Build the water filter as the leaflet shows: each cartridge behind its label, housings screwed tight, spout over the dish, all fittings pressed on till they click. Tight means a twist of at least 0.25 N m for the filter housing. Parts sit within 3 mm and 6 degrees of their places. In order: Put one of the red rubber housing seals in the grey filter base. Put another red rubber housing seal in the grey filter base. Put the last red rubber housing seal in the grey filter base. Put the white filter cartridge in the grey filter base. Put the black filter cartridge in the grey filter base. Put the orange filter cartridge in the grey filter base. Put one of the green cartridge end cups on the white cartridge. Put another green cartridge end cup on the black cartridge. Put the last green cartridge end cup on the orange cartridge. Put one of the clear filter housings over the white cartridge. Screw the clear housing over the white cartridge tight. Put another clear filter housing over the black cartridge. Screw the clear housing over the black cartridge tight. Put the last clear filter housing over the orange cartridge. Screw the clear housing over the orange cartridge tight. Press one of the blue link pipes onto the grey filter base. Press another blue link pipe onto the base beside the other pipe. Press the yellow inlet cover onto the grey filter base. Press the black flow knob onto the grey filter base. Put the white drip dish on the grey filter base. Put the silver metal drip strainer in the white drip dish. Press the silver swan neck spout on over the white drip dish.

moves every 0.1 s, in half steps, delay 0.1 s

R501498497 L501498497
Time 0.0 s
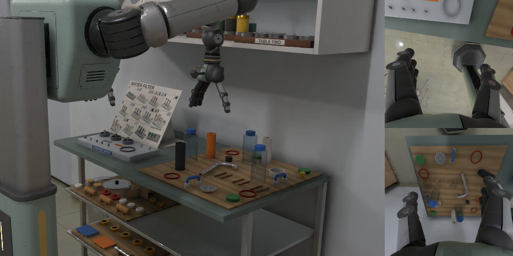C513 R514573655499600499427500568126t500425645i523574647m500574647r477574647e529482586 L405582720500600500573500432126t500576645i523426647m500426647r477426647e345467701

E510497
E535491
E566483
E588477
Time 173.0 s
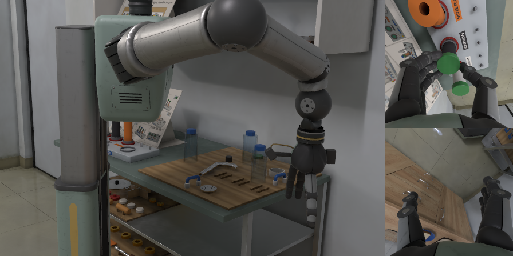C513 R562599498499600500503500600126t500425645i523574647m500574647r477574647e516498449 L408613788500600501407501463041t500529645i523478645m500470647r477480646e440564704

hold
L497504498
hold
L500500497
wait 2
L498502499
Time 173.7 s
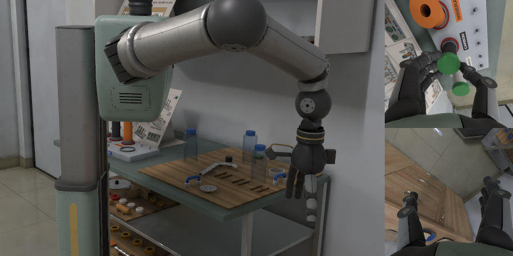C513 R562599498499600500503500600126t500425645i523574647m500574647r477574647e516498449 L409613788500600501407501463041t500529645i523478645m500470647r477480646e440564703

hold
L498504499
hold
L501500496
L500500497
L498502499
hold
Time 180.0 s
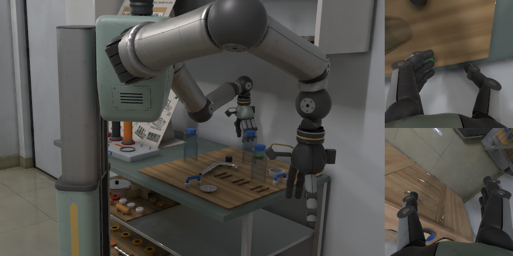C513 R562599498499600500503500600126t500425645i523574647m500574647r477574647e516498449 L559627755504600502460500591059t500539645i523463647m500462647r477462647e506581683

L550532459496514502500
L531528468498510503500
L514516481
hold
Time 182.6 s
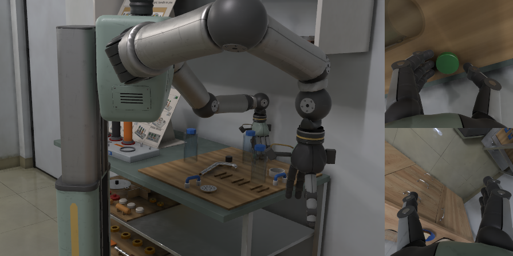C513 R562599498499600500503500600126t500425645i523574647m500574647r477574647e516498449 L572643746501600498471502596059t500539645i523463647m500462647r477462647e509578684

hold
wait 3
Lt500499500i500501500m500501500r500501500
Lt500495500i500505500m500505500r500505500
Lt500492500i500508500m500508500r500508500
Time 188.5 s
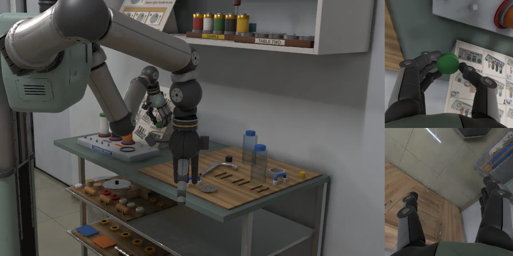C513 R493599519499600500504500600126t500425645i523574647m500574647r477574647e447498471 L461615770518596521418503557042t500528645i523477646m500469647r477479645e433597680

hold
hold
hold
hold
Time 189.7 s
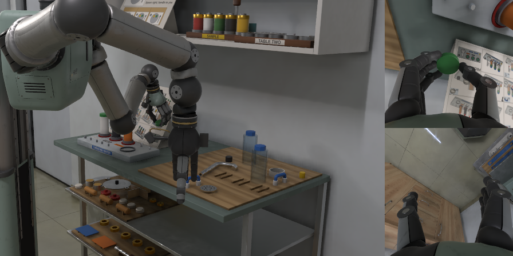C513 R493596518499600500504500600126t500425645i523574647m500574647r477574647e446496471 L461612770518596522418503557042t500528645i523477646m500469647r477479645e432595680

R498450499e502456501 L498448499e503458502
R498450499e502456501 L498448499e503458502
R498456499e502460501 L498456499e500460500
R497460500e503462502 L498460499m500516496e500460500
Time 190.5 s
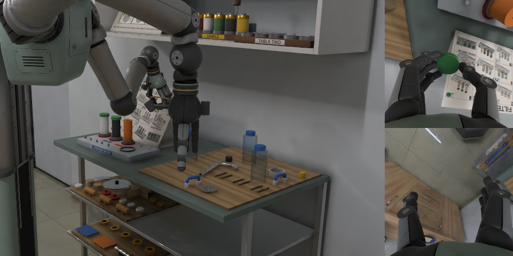C513 R493577518499600500504500600126t500425645i523574647m500574647r477574647e446478471 L462593770518596522418503557042t500528645i523477646m500469647r477480645e433577681

R498460499e503460502 L498460499e498460499
R498458499e503460502 L498458499e500460500
R498458499e503460502 L498458499e500460500
R497460500e503460502 L497458500e499460502
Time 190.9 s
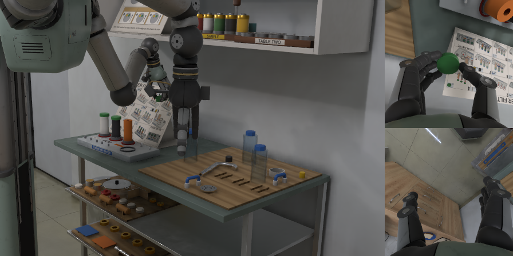C513 R493568518499600500504500600126t500425645i523574647m500574647r477574647e445469470 L462584770518596522418503557042t500529645i523477646m500469647r477480645e433568681

R497460500e503460502 L496460499e497460500
R498466499e503462502 L496466499e496462499
R498476499e506468502 L498474499e492466497
R498488499
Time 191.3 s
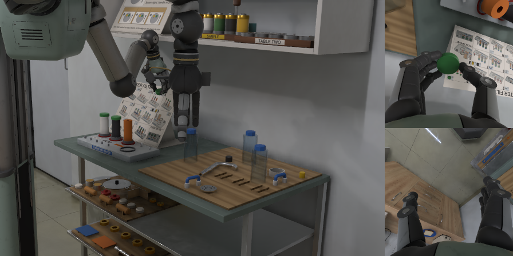C513 R493560518499600500504500600126t500425645i523574647m500574647r477574647e446460471 L461576770518596522418503557042t500529645i523477646m500469647r477480645e433559681

hold
hold
R497496500
hold
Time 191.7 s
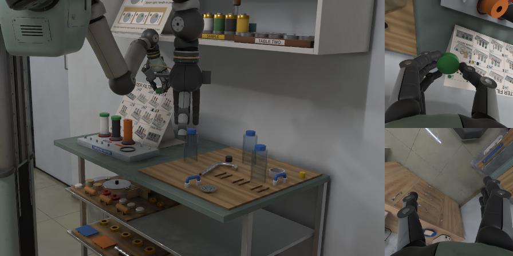C513 R493559518499600500504500600126t500425645i523574647m500574647r477574647e446458471 L462576770518596522418503557042t500529645i523477646m500469647r477480645e432557680

L493498500
L474512501496490499500
L452528502490480500500
L426548501484472501500
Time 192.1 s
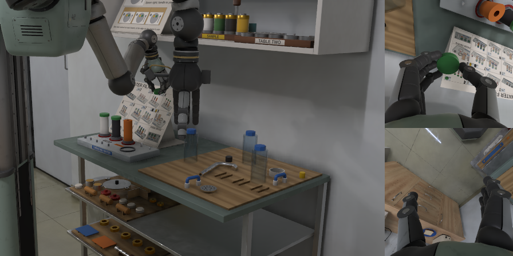C513 R493559518499600500504500600126t500425645i523574647m500574647r477574647e446458471 L458578770517596520415504552042t500529645i523477646m500469647r477480645e431558680

L408562501480468503500
L402570504478470507500
L405574506477474508500
L417572507481480509500
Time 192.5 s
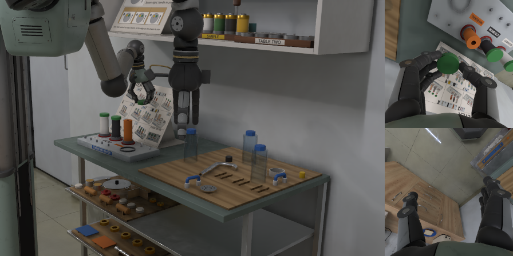C513 R493559518499600500504500600126t500425645i523574647m500574647r477574647e446458471 L439592771510599508405507531042t500529645i523477646m500469647r477480645e424560681

L434562507486486510500
L450552504491490509500
L467540501495494507500
L482524497
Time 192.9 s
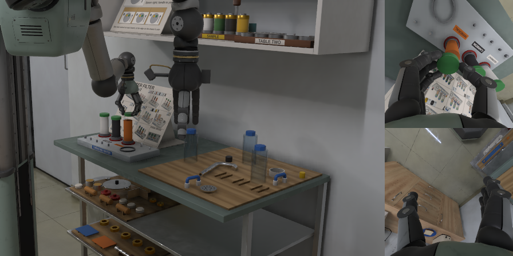C513 R493559519499600500504500600126t500425645i523574647m500574647r477574647e446458471 L426606772504600499402504521042t500529645i523477646m500469647r477480645e415561685

hold
hold
hold
hold
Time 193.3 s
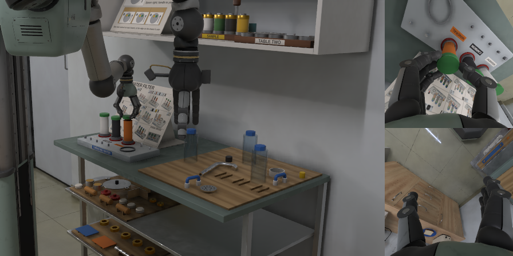C513 R493559518499600500504500600126t500425645i523574647m500574647r477574647e446458471 L425608772503600499402503520042t500529645i523477646m500469647r477480645e413561685

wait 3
L500502500
L500506500
L497506500
L497506500
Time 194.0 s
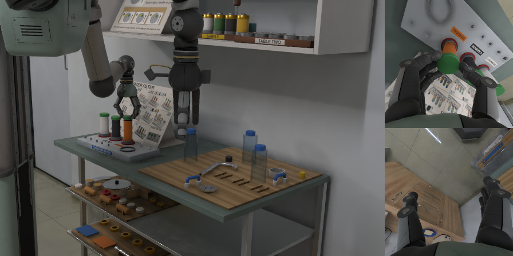C513 R493559518499600500504500600126t500425645i523574647m500574647r477574647e446458471 L425609772503600499402503521042t500529645i523477646m500469647r477480645e413561685

L498508499
L498508499
L498508499
L498508499
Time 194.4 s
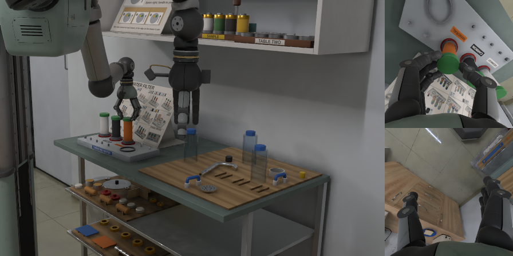C513 R493559518499600500504500600126t500425645i523574647m500574647r477574647e446458471 L425611772503600499402503521042t500529645i523477646m500469647r477480645e412561685

L498506499
L498504499
L497502500
hold
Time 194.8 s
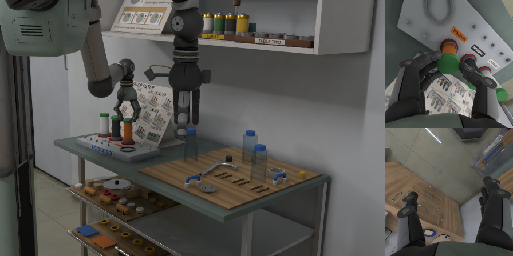C513 R493559518499600500504500600126t500425645i523574647m500574647r477574647e446458471 L425612772503600499402503521042t500529645i523477646m500469647r477480645e411561685

hold
L498498499
Lt500494499i500502500m500509498r500501500
Lt500499500i500501500m500501500r500501500
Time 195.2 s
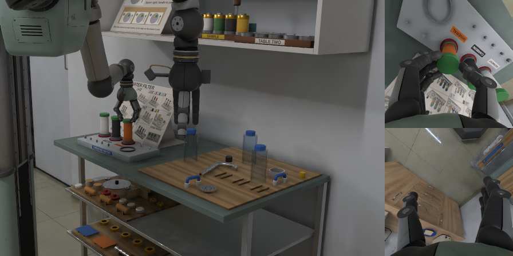C513 R493559518499600500504500600126t500425645i523574647m500574647r477574647e446458471 L425612772503600499402503521042t500529645i523477646m500469647r477480645e411561685

Lt500501500i500499500m500499500r500499500
hold
Lt500501500i500498500m500499500r500498500
Lm500499500r500498500
Lt500504500i500495500m500495500r500495500
Lt500509500i500489501m500492500r500488501
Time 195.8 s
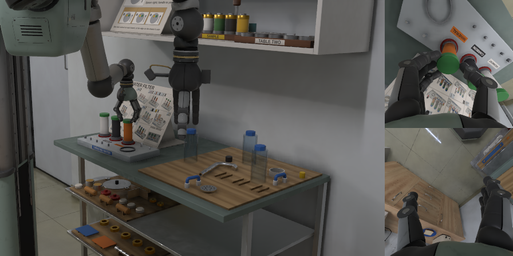C513 R493559518499600500504500600126t500425645i523574647m500574647r477574647e446458471 L425612772503600499402503521046t500531645i523475646m500467647r477478645e411561685

Lt500508500i500489501m500493500r500487501
Lt500505500m500497500
Li500496500m500501500
hold
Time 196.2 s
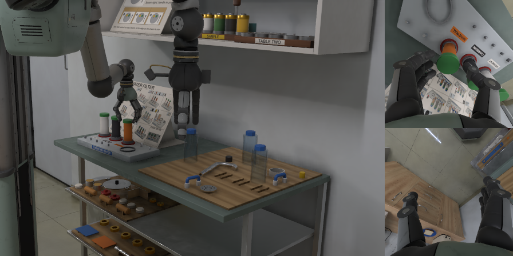C513 R493559518499600500504500600126t500425645i523574647m500574647r477574647e446458471 L425612772503600499402503521060t500538645i523465647m500460647r477465646e411561685

Lm500502500r500498501
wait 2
L498482499t500503500i500497500m500498500r500497500
L502464497500502500500t500507500i500493500m500495500r500494500
L519456491502506501500t500508500i500492500m500493500r500492500
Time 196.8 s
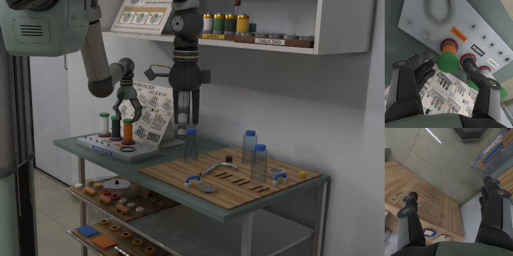C513 R493559519499600500504500600126t500425645i523574647m500574647r477574647e446458471 L425610772503600499402503521060t500539645i523462647m500462647r477462647e412561685

L538458481502512504500t500507500
L564468465502522501500
L586476451502530497500
L599486440503534495500
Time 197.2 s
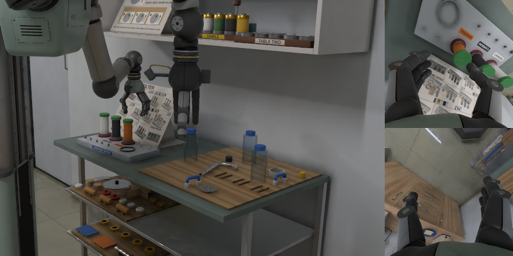C513 R493559519499600500504500600126t500425645i523574647m500574647r477574647e446458471 L436602766502600500406502533072t500546645i523456647m500456647r477455647e416561682

L601492434503538495500
L603492428504540498500
L601490424504538498500
L601492424503538495500
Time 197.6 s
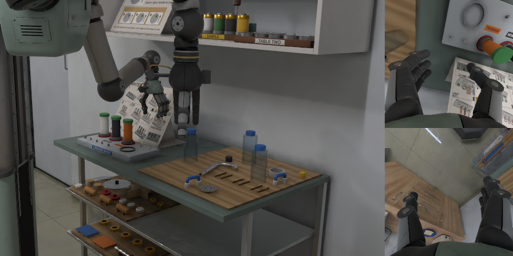C513 R493559518499600500504500600126t500425645i523574647m500574647r477574647e446458471 L459600752504600503419502558073t500546645i523455647m500455647r477455647e423562672

L599492426502540497500
L600494429501538498500
L598498435500536500500
L588504445498532503500
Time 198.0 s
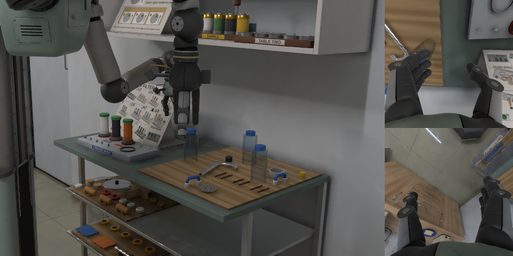C513 R493559518499600500504500600126t500425645i523574647m500574647r477574647e446458471 L481599735506600503439501579073t500546645i523455647m500455647r477455647e427562665

L575508457497524508500
L556514469497518508500
L536518481497512505500
L518512488496506502500
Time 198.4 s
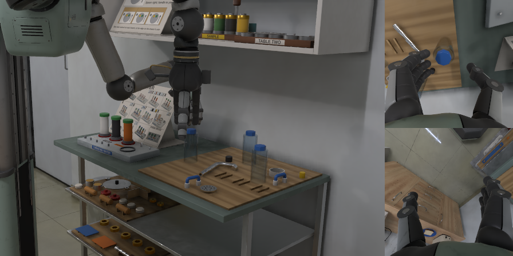C513 R493559518499600500504500600126t500425645i523574647m500574647r477574647e446458471 L496602727501600501453499589073t500546645i523455647m500455647r477455647e432560668

hold
L497498500
hold
hold
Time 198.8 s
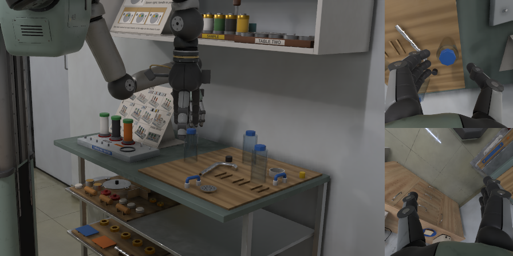C513 R493559518499600500504500600126t500425645i523574647m500574647r477574647e446458471 L498603726500600500455500589073t500546645i523455647m500455647r477455647e433559669

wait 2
L499514502
L499532502
L497540500
L498538499
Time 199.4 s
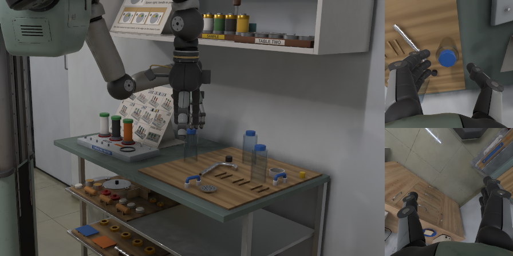C513 R493559518499600500504500600126t500425645i523574647m500574647r477574647e446458471 L498606726500600500455500589073t500546645i523455647m500455647r477455647e432560670

L498534499
L497528500
L497516500
hold
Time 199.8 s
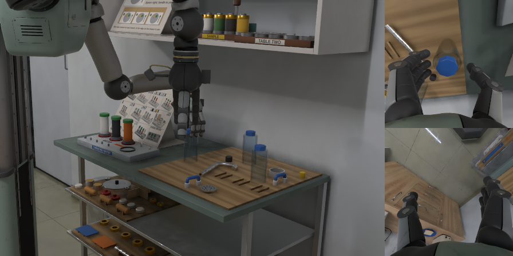C513 R493559518499600500504500600126t500425645i523574647m500574647r477574647e446458471 L498614726500600500455500589073t500546645i523455647m500455647r477455647e429560673

hold
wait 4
Lt500497500i500503500m500503500r500503500
Lt500493500i500507500m500506500r500506500
Lt500490500i500510500m500510500r500510500
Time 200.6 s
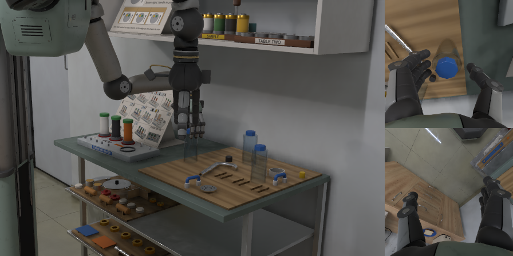C513 R493559518499600500504500600126t500425645i523574647m500574647r477574647e446458471 L498615726500600500455500589071t500546645i523456647m500456647r477456647e428561673

Lt500488500i500512500m500511500r500511500
Lt500488500i500511500m500512500r500512500
Lt500499500i500499500m500499500r500499500
Lt500496499i500499499m500502499r500499499
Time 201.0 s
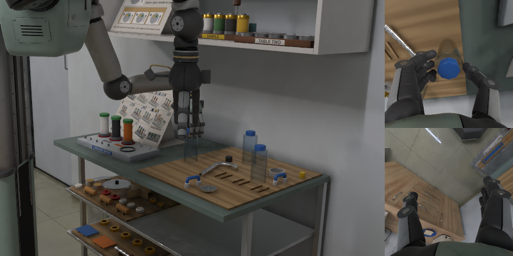C513 R493559518499600500504500600126t500425645i523574647m500574647r477574647e446458471 L498615726500600500455500589055t500536645i523469647m500463648r477468647e428561673

Lt500491498i500501499m500507498r500500499
Lt500488497i500504499m500509498r500504499
Lt500485497i500508499m500513498r500508499
Lt500486497i500508499m500515498r500507499
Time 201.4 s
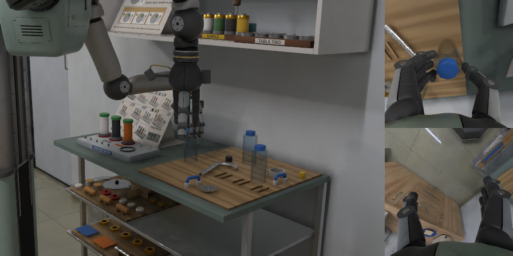C513 R493559518499600500504500600126t500425645i523574647m500574647r477574647e446458471 L498615726500600500455500589054t500534644i523468646m500462647r477468646e428561673

Lt500486497i500508499m500517497r500506499
hold
L497486500503500500500
L493468503505496496500t500485497
L485456507511484491500
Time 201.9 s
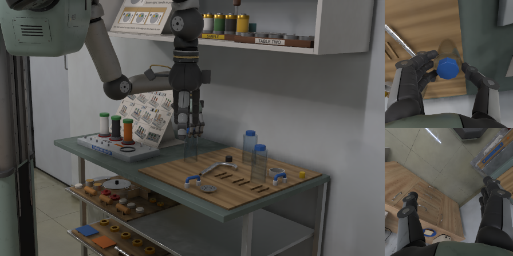C513 R493559518499600500504500600126t500425645i523574647m500574647r477574647e446458471 L498614726500600501455499589054t500534645i523470646m500463647r477470646e428561672

L472450515522468486500
L459454523531456480500
L447466529536446474500
L441474531536442467500
